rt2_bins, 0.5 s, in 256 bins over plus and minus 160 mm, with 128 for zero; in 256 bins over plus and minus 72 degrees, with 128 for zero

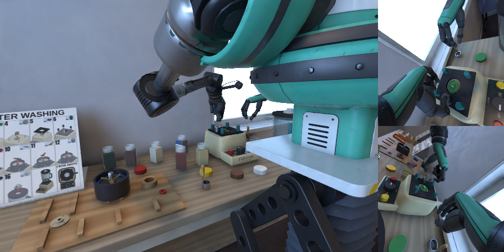R 540 -271 150, 12 24 -96, 42 87 26, 10, tips 15 35 124, 21 59 125, 4 60 125, -12 60 122, -27 62 109. L 523 -89 152, 1 0 -100, -75 66 0, 26, tips 17 -18 106, 16 -75 107, 6 -44 74, -10 -40 66, -22 -39 60. Base. Camera -214 372 343, 90 -36 -24, -38 -92 -3

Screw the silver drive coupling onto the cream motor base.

0 128 128 128 128 128 128 229 128 128 128 128 128 128 128 128 128 128 128 128 128 128 128 127 139 132 128 128 104 186 128 128 128 128 128 128 128 128 128 128 128 128 128 128 128 128 128 128
